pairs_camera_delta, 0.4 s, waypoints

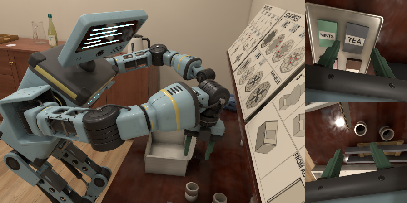R 140 165 771, -14 89 44, 98 17 -4, 56. L 250 66 1259, -3 90 43, -99 -9 11, 64. Base. Camera 669, 4 -90 -43

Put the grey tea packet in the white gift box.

R: position x=+0 y=+0 z=+0 rotation rx=+0.0 ry=+0.0 rz=-0.1 | L: position x=+1 y=+51 z=+27 rotation rx=+0.1 ry=-0.8 rz=-0.4 | base forward=+0 left=+0 turn_left=+0.0
